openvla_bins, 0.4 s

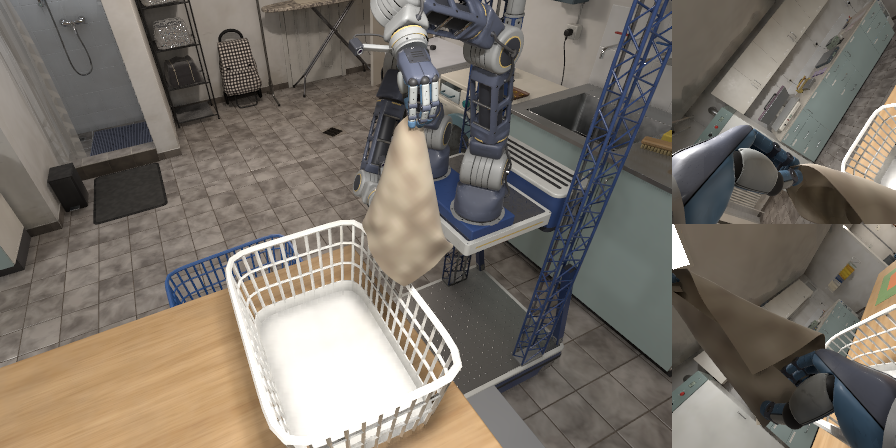R 155 -17 903, 73 21 -65, -65 51 -57, 27, tips 13 20 104, 18 59 105, 3 59 105, -10 59 102. L 133 -175 708, 11 91 41, -17 -39 91, 0, tips 12 -30 105, 18 -41 105, 3 -40 106, -10 -38 103. Camera 1825, -6 -78 -63

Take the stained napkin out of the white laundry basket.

128 128 128 128 128 128 43 128 132 128 128 123 128 128 123 128 128 122 128 128 128 128 128 128 128 0 128 128 128 128 128 128 128 128 128 128 128 128
